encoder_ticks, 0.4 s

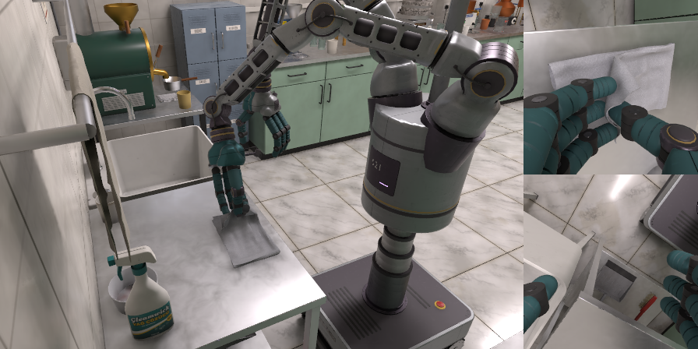R joints 28 26 -3 130 -51 21 -107, 438 -431 990, 0 0 -100, -56 83 0, 150, tips 0 -90 232, 37 88 235, 0 88 235, -37 88 235. L joints -51 86 -32 67 -9 61 -50, 676 -121 932, 4 51 -86, 7 86 51, 0, tips 0 11 232, 37 -5 233, 0 -17 236, -37 -2 233. Torso joints 257. Camera 1034 856 1695, -36 -78 -52, -91 42 0
2364,2345,2014,3527,1466,2284,833,150,0,-90,232,37,88,235,0,88,235,-37,88,235,1472,3031,1687,2811,1949,2744,1480,0,0,11,232,37,-5,233,0,-17,236,-37,-2,233,257

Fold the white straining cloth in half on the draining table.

2364,2345,2014,3527,1466,2284,833,150,0,-91,232,37,88,235,0,88,235,-37,88,235,1467,3006,1685,2836,1944,2742,1474,0,0,2,228,37,-5,233,0,-6,233,-37,-3,233,257
